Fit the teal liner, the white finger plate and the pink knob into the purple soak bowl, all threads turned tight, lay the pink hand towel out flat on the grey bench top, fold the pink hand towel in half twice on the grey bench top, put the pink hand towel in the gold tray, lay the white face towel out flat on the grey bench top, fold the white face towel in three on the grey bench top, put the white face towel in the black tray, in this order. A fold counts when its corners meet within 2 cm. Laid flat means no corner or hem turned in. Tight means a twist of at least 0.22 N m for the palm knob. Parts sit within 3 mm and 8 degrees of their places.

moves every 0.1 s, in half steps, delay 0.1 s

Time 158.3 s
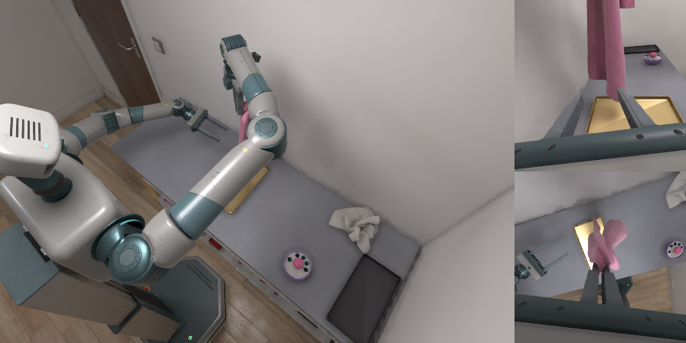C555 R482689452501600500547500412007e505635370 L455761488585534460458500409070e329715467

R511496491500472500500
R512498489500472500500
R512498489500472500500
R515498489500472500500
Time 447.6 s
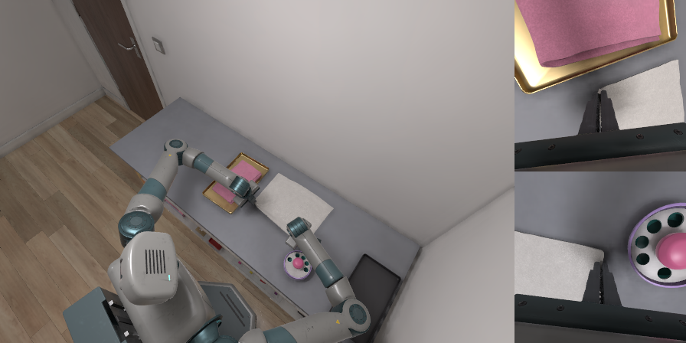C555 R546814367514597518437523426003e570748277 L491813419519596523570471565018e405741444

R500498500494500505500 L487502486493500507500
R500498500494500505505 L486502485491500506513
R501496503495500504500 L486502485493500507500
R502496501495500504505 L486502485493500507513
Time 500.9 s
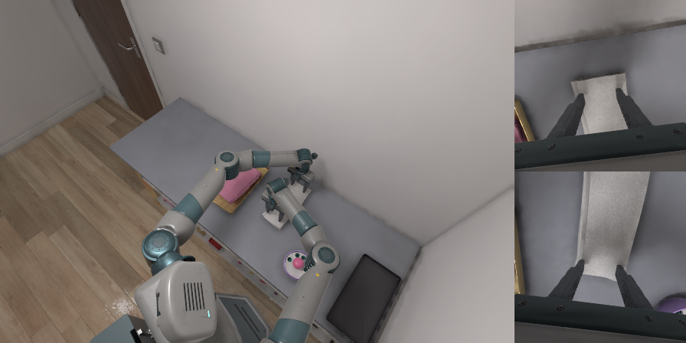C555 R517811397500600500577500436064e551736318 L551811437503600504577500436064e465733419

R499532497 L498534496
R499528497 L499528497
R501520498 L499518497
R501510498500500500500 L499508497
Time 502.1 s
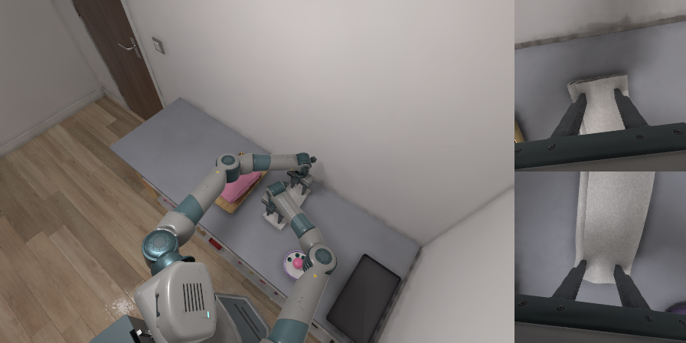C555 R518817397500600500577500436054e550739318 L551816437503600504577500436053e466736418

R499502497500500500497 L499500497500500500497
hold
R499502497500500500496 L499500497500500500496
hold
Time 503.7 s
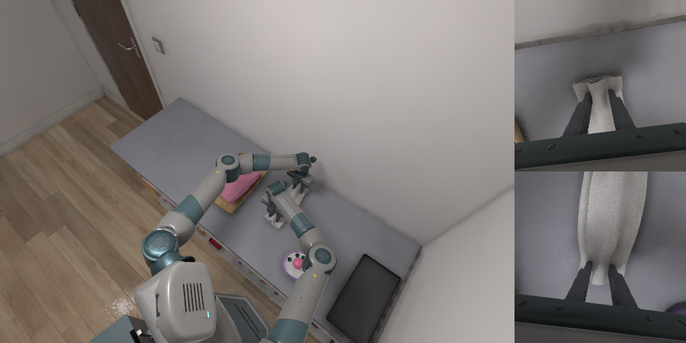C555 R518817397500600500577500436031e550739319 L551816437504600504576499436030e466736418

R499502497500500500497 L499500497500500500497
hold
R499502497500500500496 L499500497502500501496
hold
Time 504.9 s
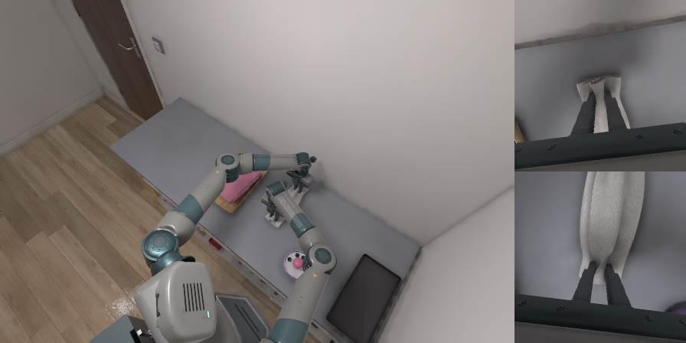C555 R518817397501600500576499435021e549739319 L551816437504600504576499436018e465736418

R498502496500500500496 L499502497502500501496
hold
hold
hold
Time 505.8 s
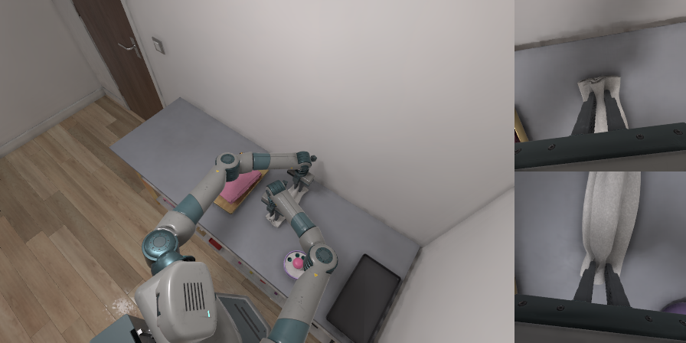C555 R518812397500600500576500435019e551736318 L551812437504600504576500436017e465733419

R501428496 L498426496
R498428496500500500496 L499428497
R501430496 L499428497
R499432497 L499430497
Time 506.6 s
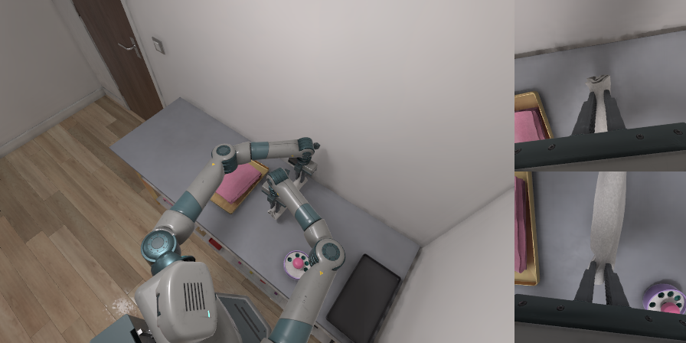C555 R518790397500600500576500435018e553723319 L551788437504600504576500436016e464722421

hold
hold
hold
hold
R499498497 B500500499
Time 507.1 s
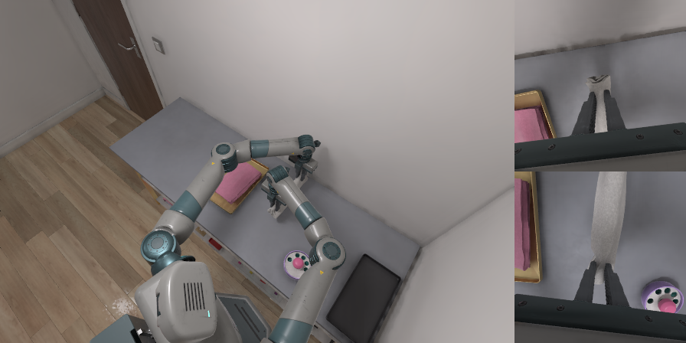C555 R517788397500600500576500435018e553722319 L551787437504600504576500436016e464721421

B498499493
B495497482
B492495470
B489493458
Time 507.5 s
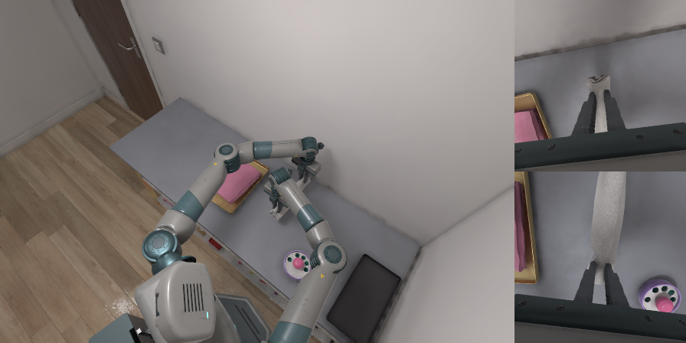C555 R523788392501600500573500432018e555722312 L558787430504600503573499432016e470721418

B486492447
B483491437
B481490430
B479489425
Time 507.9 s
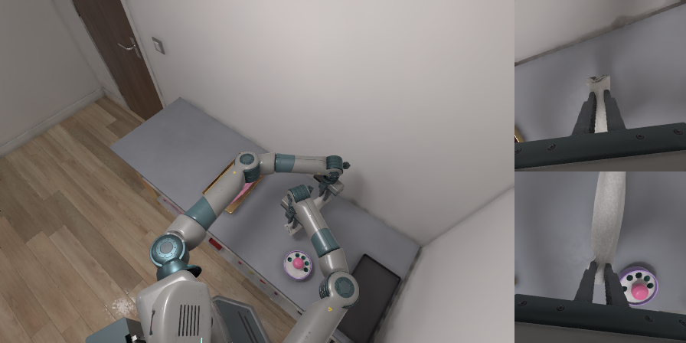C555 R541788368500600500560500420018e558722284 L582787400504600503560500420016e494721403

B478489422
B478489421
B479489422
B480490426
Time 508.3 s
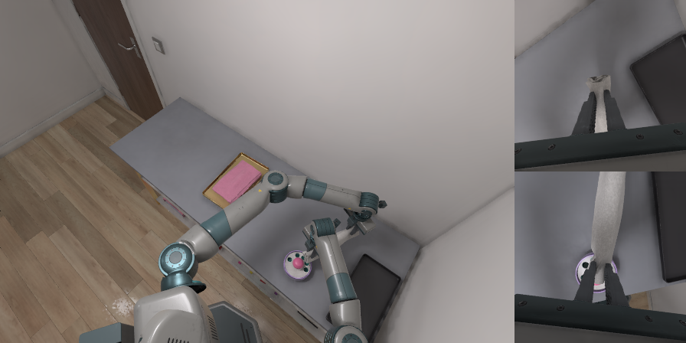C555 R557788334500600500540500409018e555723249 L604786355505600502541500409016e519721379

B482490433
B484491441
B487493450
B490495461
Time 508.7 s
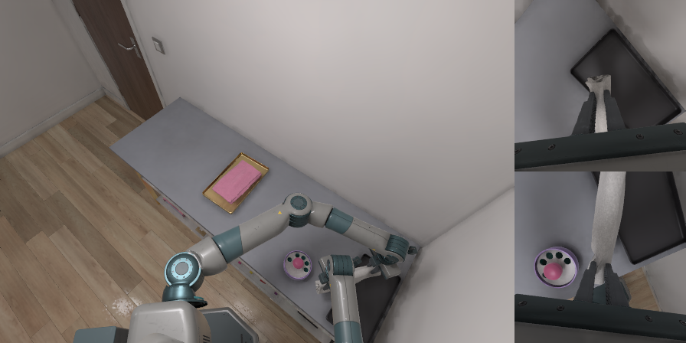C555 R564788305500600500524500403018e546723222 L614787318505600501524500403016e534721357

R498498499498500499506 B493496474
B496498487
L498498499
hold
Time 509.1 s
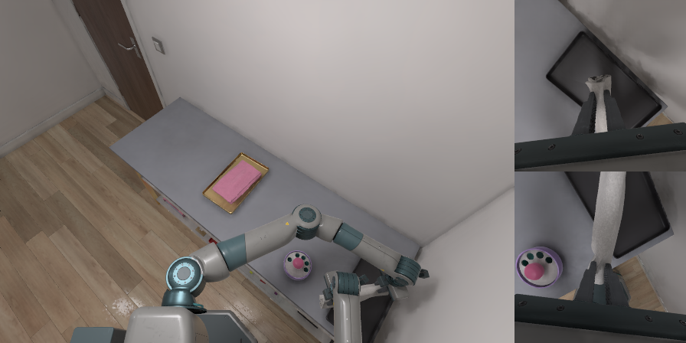C555 R565788297501600500519500402017e543722215 L616787308505600501519500402016e538721350

hold
hold
hold
hold
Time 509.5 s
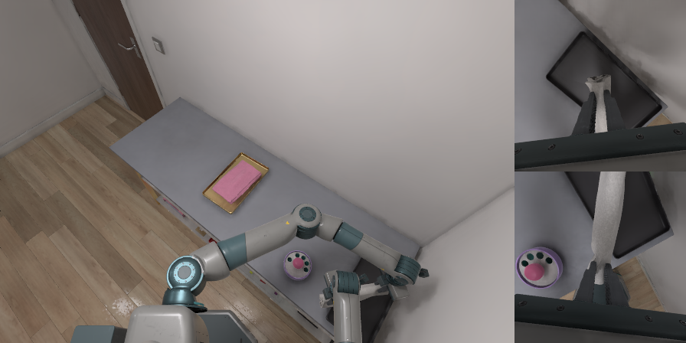C555 R565788298501600500519499402017e543722215 L616787308505600501519500402016e538721350

hold
hold
hold
hold
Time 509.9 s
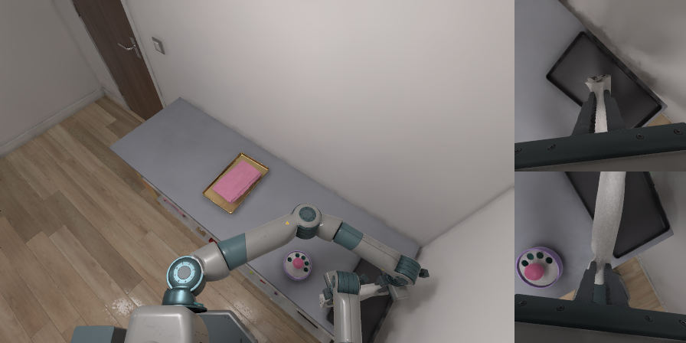C555 R565788298501600499519499402017e543722215 L616787308505600501519500402016e538721350

R503498495500496500500 L501498503500496500500
R511496491500490500500 L506500509500490500500
R521498488502484501500 L511502515500482500500
R526498487502478501500 L515502520501478498500
R533502484502476501500 L517502524501476498500
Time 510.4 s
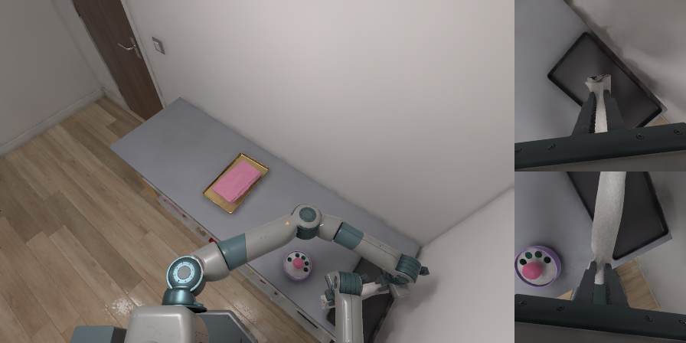C555 R567788297500600500525500403017e544722214 L617787310505600501526500403016e538722349

R534504482500474500500 L518504527501474498500
R534508482501474498500 L518508527501474498500
R534512482501474498500 L518510527501474498500
R537514482501474498500 L518512527503474499500
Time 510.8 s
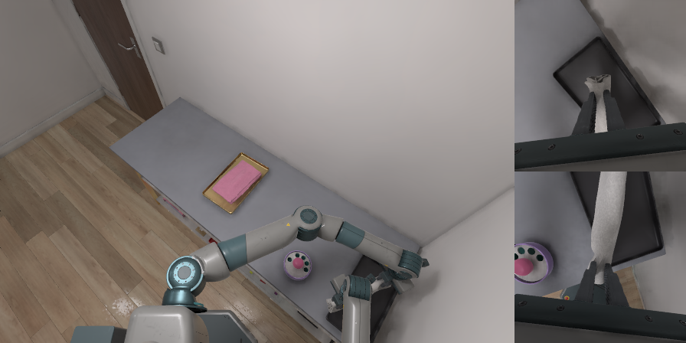C555 R574789294500600500540500408017e544723214 L621789315505600502540500408016e539722348

R537516482500474500500 L517514524500474500500
R537518482498474499500 L514518522500474500500
R536520483498474499500 L512520521500474500500
R537524485501474498500 L511522522501474498500
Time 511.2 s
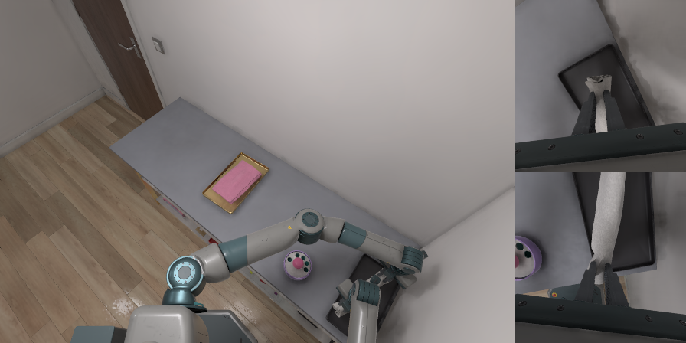C555 R581793291500600500554500416017e543724214 L624792319504600503554500416016e540723345

R539526486501474498500 L511524522501474498506
R542528485501474498500 L510528521501474498500
R542526485500474500500 L510530521501474498500
R539526486500476500500 L508528520501476498500
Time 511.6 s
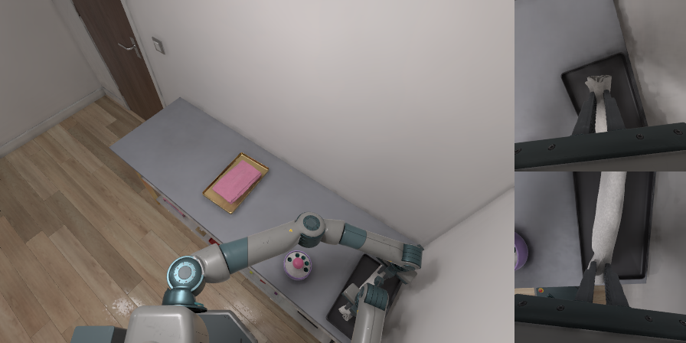C555 R588797289500600500567500425017e542726217 L627797323504600504567500425016e541726343

R535524488501480498500 L506524516500480500500
R527520489499484497500 L504520512500484500500
R521516490499488497500 L503514507500488500500
L501508503501492498500
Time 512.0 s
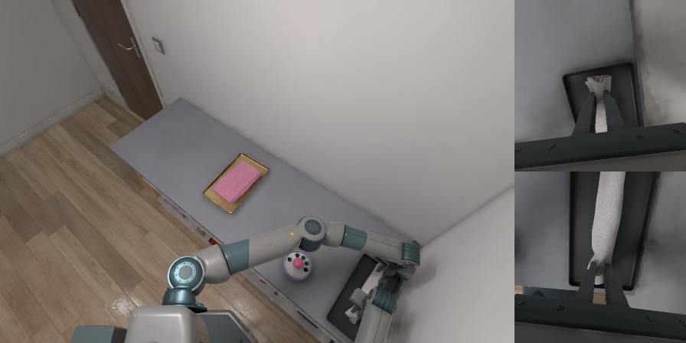C555 R594802287500600500575500434017e541728221 L628802327503600504575500434016e542728340

hold
hold
R496498495500498500500
hold
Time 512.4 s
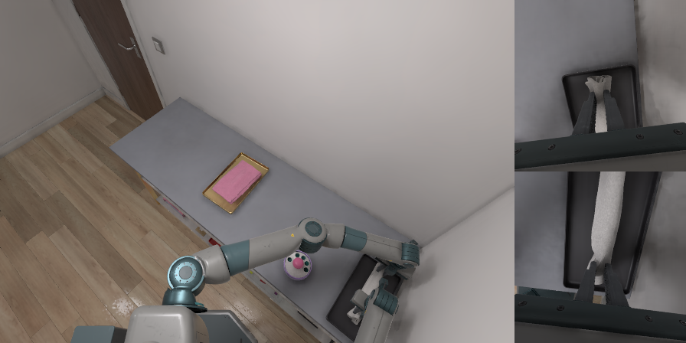C555 R596803287500600500576500435017e541728221 L629803327504600504577500436016e542728340

hold
hold
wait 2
R496496499 L496494499
hold
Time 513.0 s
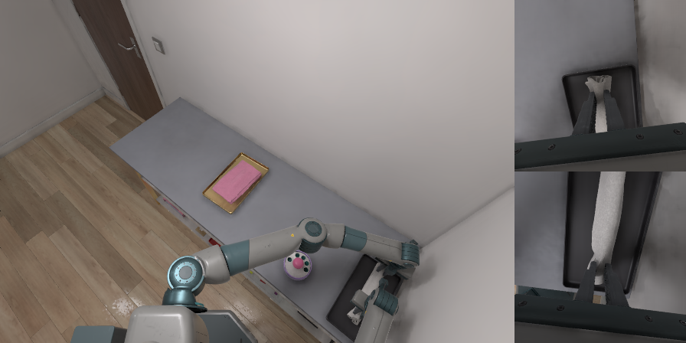C555 R596803287500600500577500436017e541728221 L629803327504600504577500436016e542728340

hold
R495496497
hold
hold
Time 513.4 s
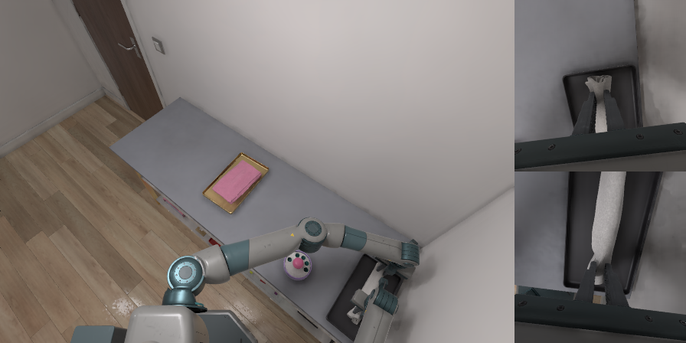C555 R595803287500600500577500436017e541728221 L629802327504600504577500436016e542728340

hold
hold
R494498498499500497500 L494498498498500499500
R494500498496500495500 L493500500495500497500
R493502500494500491500 L492502502493500493500
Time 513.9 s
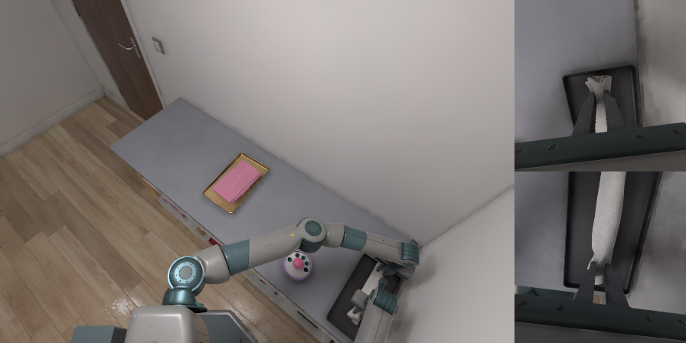C555 R595803287501600499577499436017e541728221 L629803327504600504577499436016e541728341

R492504502492500490500 L492502504491500489500
R491504503491500489500 L491502506491500489500
R491502503491500489500 L492502504489500488500
R491502503489500488500 L492504502489500488500
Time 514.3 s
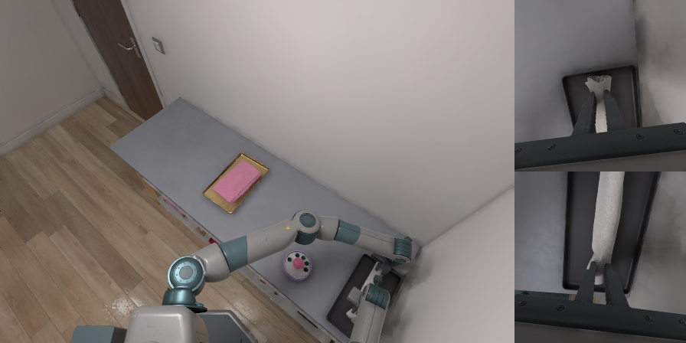C555 R594804288507600494576491436017e540728222 L628804328511599498576491436016e537730350

R492502502489500488500 L492502502489500488500
R492504502489500488500 L492502502489502488500
R492504502491500489500 L492504502491502489500
R494506498491500489500 L494508498491502489500
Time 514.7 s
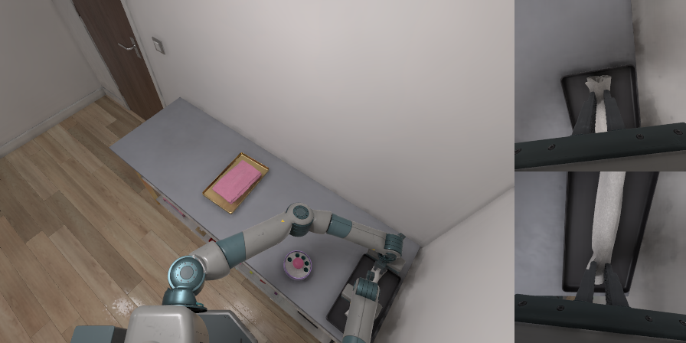C555 R593805289515598488575481437017e540728224 L627805329518598492575481436016e532732358

R496510492492500490500 L496510492492500490500
R500516483 L500516483
R501520474498500499500 L503520475498500499500
R504522469504500505500 L506520470502500504500
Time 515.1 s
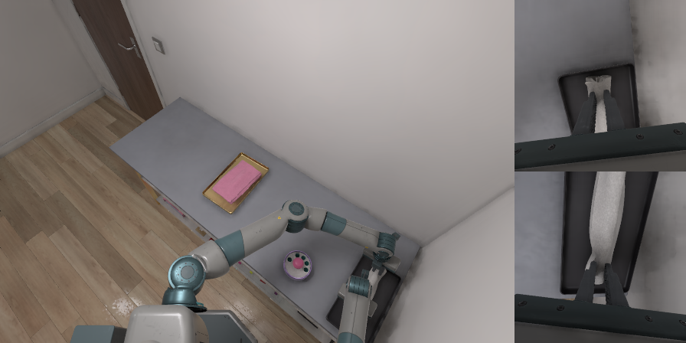C555 R593808287519597484574476438017e540729223 L627808327522597489574476437016e531735360

R503522471508500510500 L505518472507500507500
R502516477509500511500 L502514477510500510500
R497512483509500511500 L497510483510500510500
R494508488510500510500 L494508488511498512500
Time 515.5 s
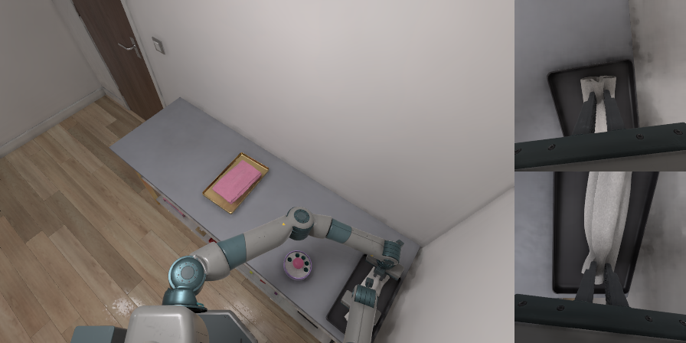C555 R594812283513599489576483437017e541731218 L628811323517598493575483436016e535735353

R491508489509500511500 L492508490511498512500
R490510490511500512500 L490508493511498512500
R488510492511500512500 L487510494512500511500
R489510495509500511500 L487508498510500510500
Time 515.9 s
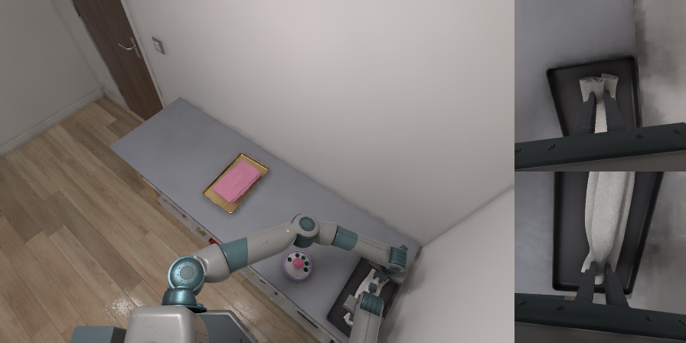C555 R593813282506600495576492436017e542733214 L627813322509600499576492436016e538735346

R487508498508500510500 L486508500509500508500
R487508498506500509500 L487506501507500507500
R488506499505500506500 L490506500505500506500
R491506499504500505500 L493504500
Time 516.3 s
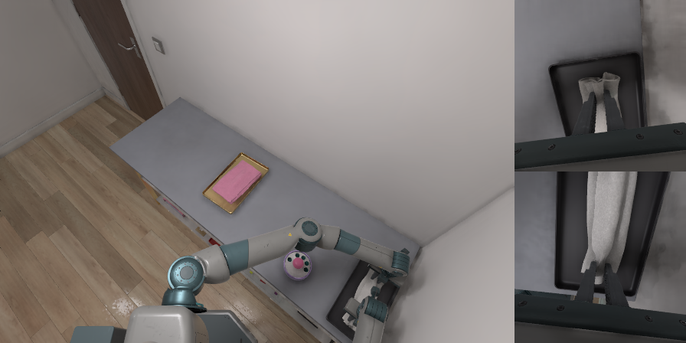C555 R592814282501600499577499436017e543735212 L625814322505600503576498436016e540735342

hold
R494504498
hold
hold
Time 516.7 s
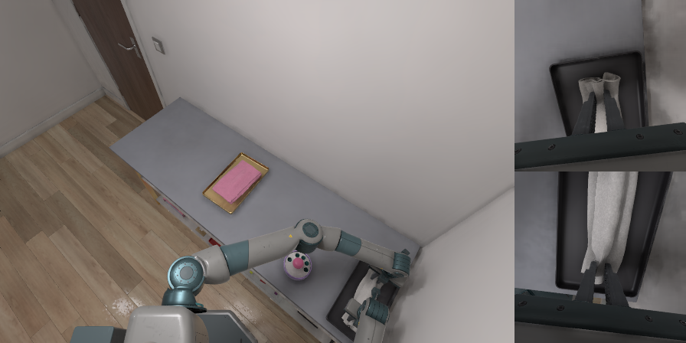C555 R591814282500600500577500436017e543735212 L625814322504600504577499436016e540735342

R494502498500500500514 L496500499502500501514
R494500498500500500506 L496498499502500501507
hold
R498496496 L497496498500500500496
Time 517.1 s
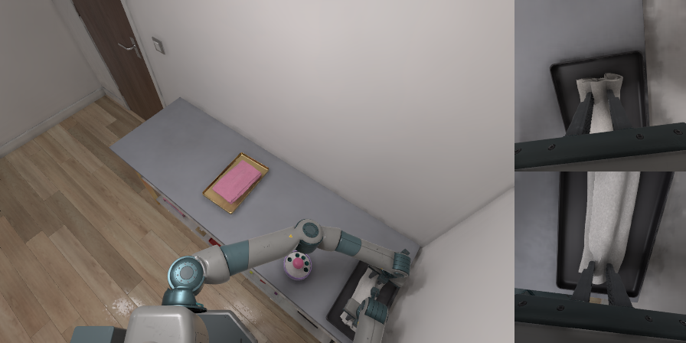C555 R591815282500600500577500436024e543735212 L625814322504600504577500436023e540735342

hold
L497496498500500500497
hold
R497500498500500500506 L498498499500500500507
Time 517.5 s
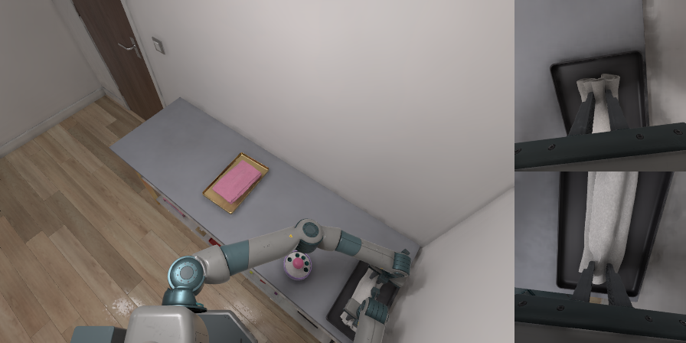C555 R591814282500600500577500436023e543735212 L625814322504600504577500436022e540735342

hold
L496498499
L496498499
hold
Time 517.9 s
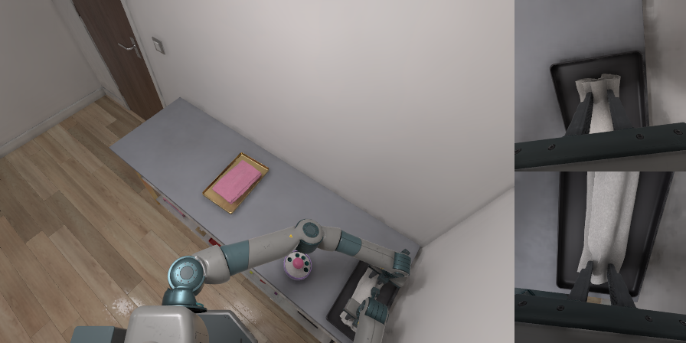C555 R591814282500600500577500436030e543735212 L625814322504600504577500436029e540735342

hold
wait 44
R498498496500500500506 L497498498500500500506
hold
hold
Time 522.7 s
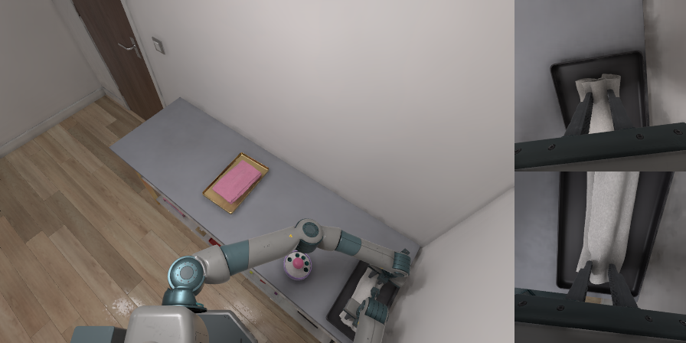C555 R591814282500600500577500436036e543735212 L624814322503600504577500436035e540735342

hold
L498500499
hold
hold
L497498498
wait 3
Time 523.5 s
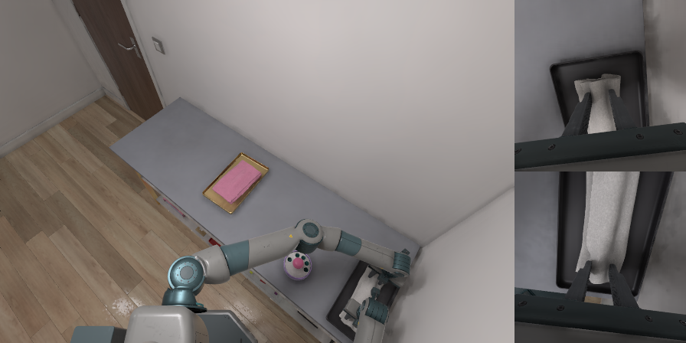C555 R591814282500600500577500436036e543735212 L625814322503600504577500436035e540735342

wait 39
R497500498500500500506 L497498498500500500506
hold
L498500499
hold
hold
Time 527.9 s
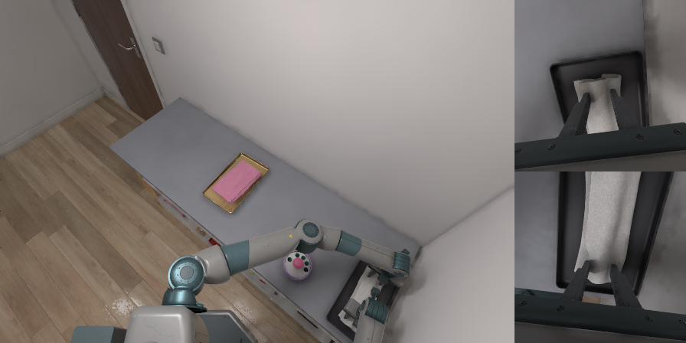C555 R591815282500600500577500436041e543735212 L625814322503600504577500436041e540735341

hold
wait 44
R498500496500500500506 L497498498503500499506
hold
hold
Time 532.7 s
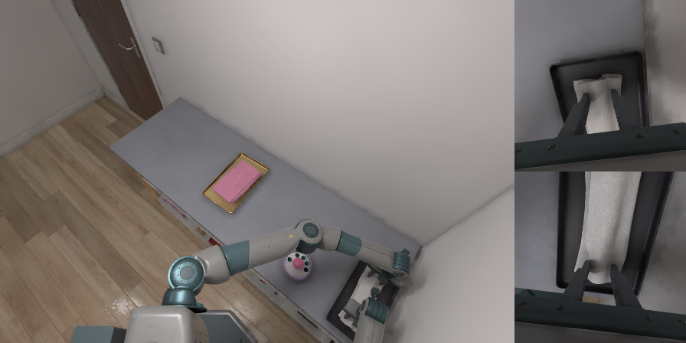C555 R591815282500600500577500436041e543735212 L625814322503600504576500436047e540735341

R497500498
hold
hold
hold
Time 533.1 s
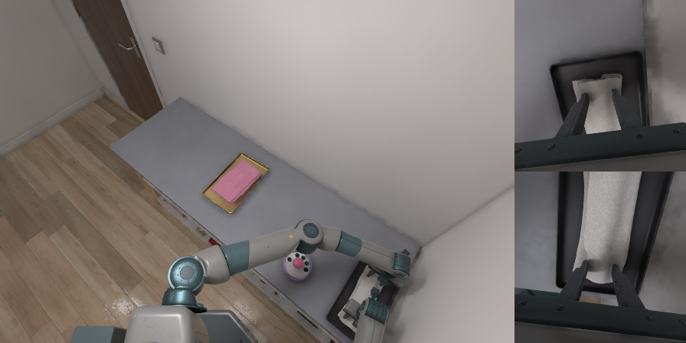C555 R591815282500600500577500436047e543735212 L625814322503600505576500436047e540735341

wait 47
L498500499
hold
hold
L496500499
hold
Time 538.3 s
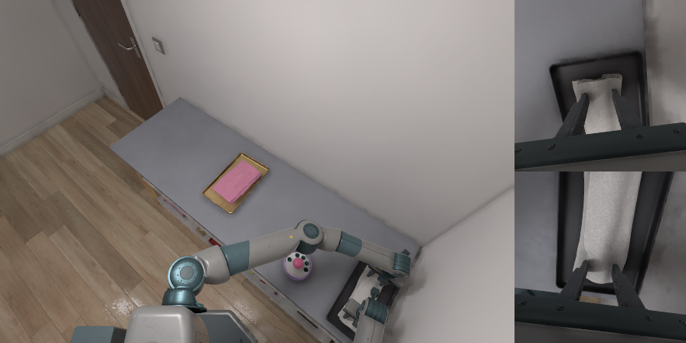C555 R591815282500600500577500436047e543735212 L625814322503600505576500436047e540735341

hold
hold
R497500498500500500505 L498498499500498500505
L497498501
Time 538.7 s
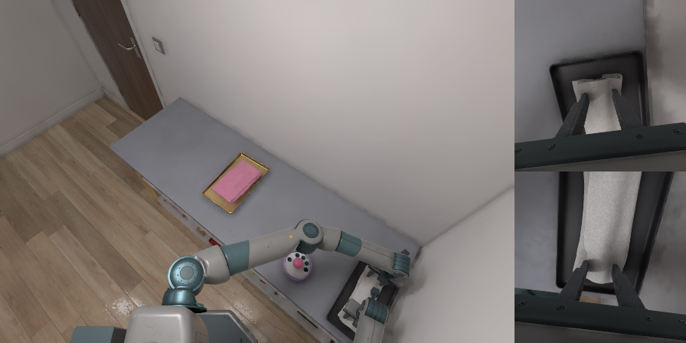C555 R591815282500600500577500436052e543735212 L625815322503600505577500436052e540735341

hold
L496498499500500500500
hold
hold
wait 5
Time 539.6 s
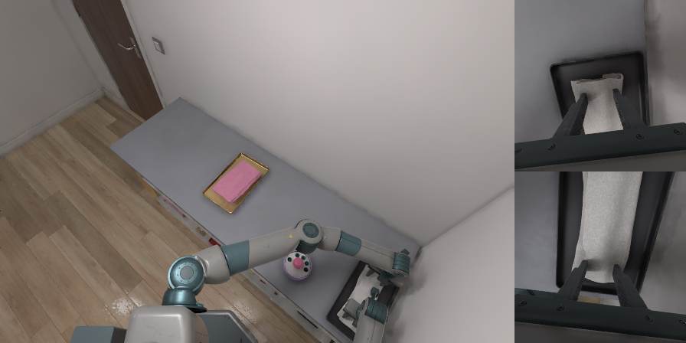C555 R591815282500600500577500436052e543735212 L624815322503600504577500436052e540735341

R497500498
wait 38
R497500498500500500505 L498500499500500500505
hold
L496500499
L496500499
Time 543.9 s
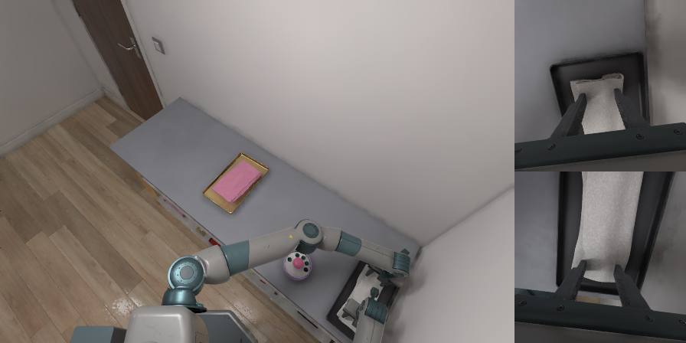C555 R591815282500600500577500436057e543735212 L625815322503600504577500436057e540735341

R497500498500500500505 L496500499501500498504
hold
R497502501500500500504 L498500499500500500505
hold
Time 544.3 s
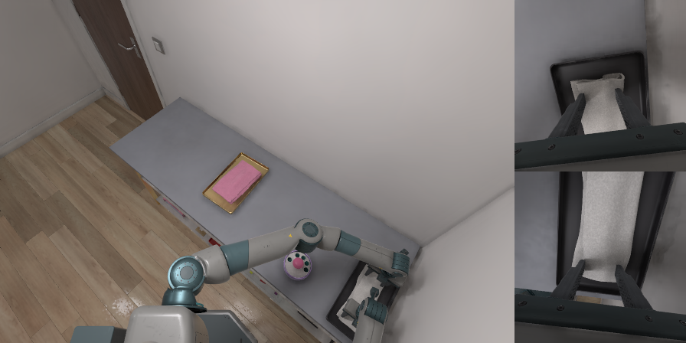C555 R591815282500600500577500436065e543735212 L624815322504600504577500436065e540735342

L497500498
hold
L496500499
hold
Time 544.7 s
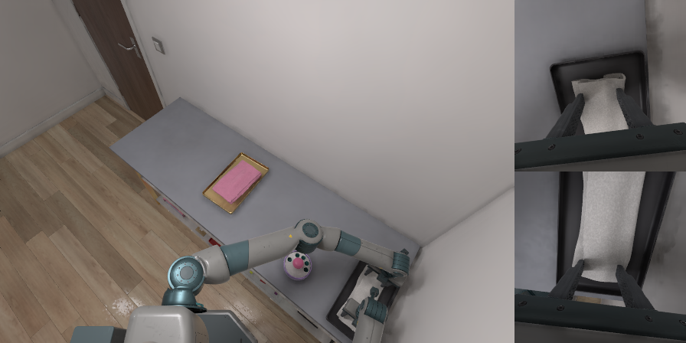C555 R591815282500600500577500436065e542735213 L624815322503600504577500436065e540735342

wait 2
R497494498 L498492499
R497486498 L498484499
R496474499 L498474499
R497466501 L497464498
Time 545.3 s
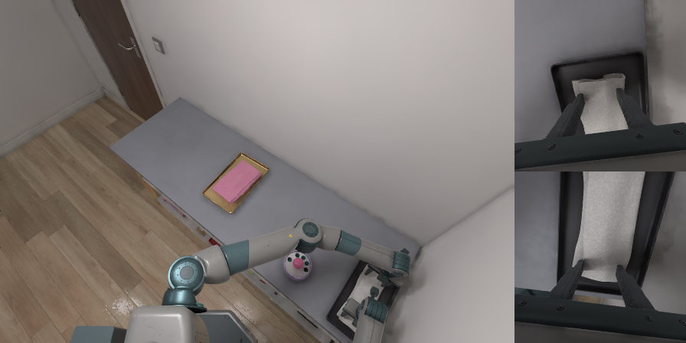C555 R591814282500600500577500436066e543734212 L624813322503600504577500436066e540734342

R497460501 L497458498
R499458502 L497454501
R499458502 L498458503
R499460504 L498458503
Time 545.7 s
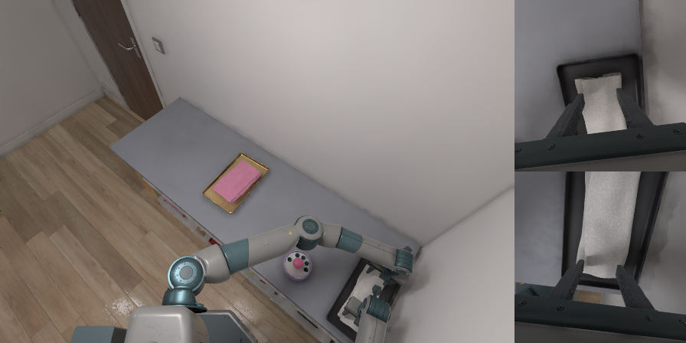C555 R591807283500600500577500436066e544730212 L625806323504600504577500436066e540731344

R499466504 L498466503
R501474503 L497474501
L497486501
hold
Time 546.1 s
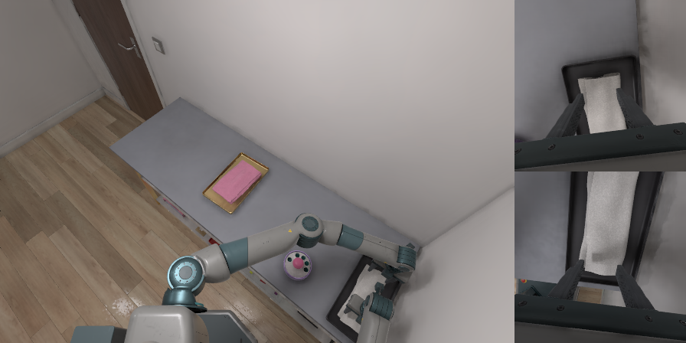C555 R591802284500600500577500436066e544728213 L625802323503600504577500436066e540728345

R497498498
hold
hold
R497498498500482500500
R497498498500462500500
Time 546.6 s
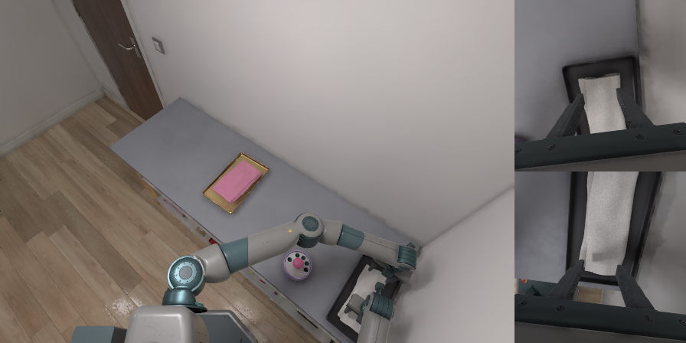C555 R591802284500600500578500438066e544728213 L625802324503600504577500436066e540728344

R497498498500432500500
R497496498500410500500
R497496498500390500500
R497496498502378501500
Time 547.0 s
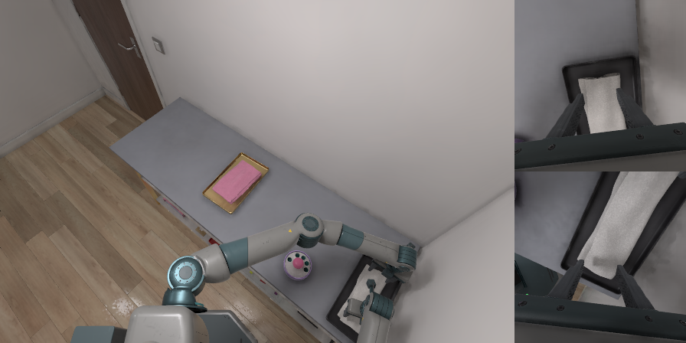C555 R591802284500600500598500482066e544727213 L625802324503600504577500436066e540728344

R497498498502370501500
R498498496500368500500
R498496496500366500500
R498496496500366500500
